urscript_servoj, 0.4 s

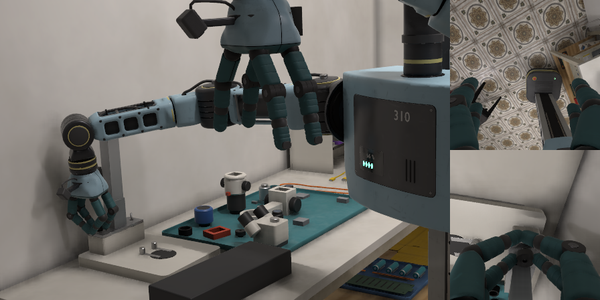R joints 83 74 -90 61 85 -88 41, 440 -606 86, -11 -8 -99, 60 -80 0, 0, tips 18 -9 126, 19 2 123, -19 17 130, -19 -17 130. L joints 132 34 -103 66 -62 115 -56, 495 236 430, 0 0 -100, 0 -100 0, 112, tips 19 66 131, 19 -66 131, -19 -66 131, -19 66 131. Torso joints 625. Base. Camera 886 901 567, -45 -87 -20, -88 47 -5
servoj([1.4468, 1.2898, -1.5665, 1.0681, 1.4902, -1.5357, 0.7140]) # right
rq_move(255) # right
set_thumb([0.018, -0.009, 0.126]) # right
set_index([0.019, 0.002, 0.123]) # right
set_middle([-0.019, 0.017, 0.130]) # right
set_ring([-0.019, -0.017, 0.130]) # right
servoj([2.3110, 0.5988, -1.7910, 1.1496, -1.0873, 2.0024, -0.9814]) # left
rq_move(0) # left
set_thumb([0.019, 0.066, 0.131]) # left
set_index([0.019, -0.066, 0.131]) # left
set_middle([-0.019, -0.066, 0.131]) # left
set_ring([-0.019, 0.066, 0.131]) # left
set_torso([0.625])
set_base([0.000, 0.000, 0.0000])

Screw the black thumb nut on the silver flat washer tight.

servoj([1.4238, 1.1828, -1.5165, 0.8303, 1.5212, -1.5951, 1.1688]) # right
set_thumb([0.018, 0.003, 0.119]) # right
set_index([0.019, -0.015, 0.112]) # right
set_middle([-0.019, -0.018, 0.108]) # right
set_ring([-0.019, 0.017, 0.108]) # right
servoj([2.3113, 0.6011, -1.7910, 1.1514, -1.0869, 2.0027, -0.9812]) # left
set_base([0.000, 0.000, -0.0002])
